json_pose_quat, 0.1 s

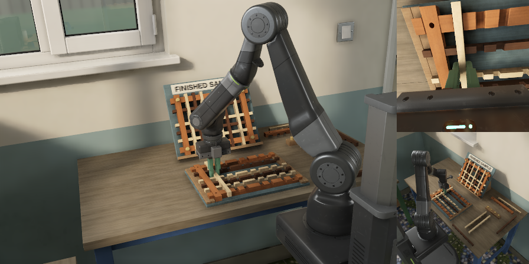R 409 238 831, -1 0 -100, 0 -100 0, 11. Base. Camera -788 621 1481, 90 -25 -36, -29 -95 -6
{"arm": {"position": [0.409, 0.238, 0.831], "rotation": [0.000, 1.000, -0.001, -0.003], "gripper": 0.011}, "base": [0.000, 0.000, 0.000]}

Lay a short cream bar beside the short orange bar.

{"arm": {"position": [0.410, 0.238, 0.830], "rotation": [0.000, 1.000, -0.001, -0.002], "gripper": 0.000}}
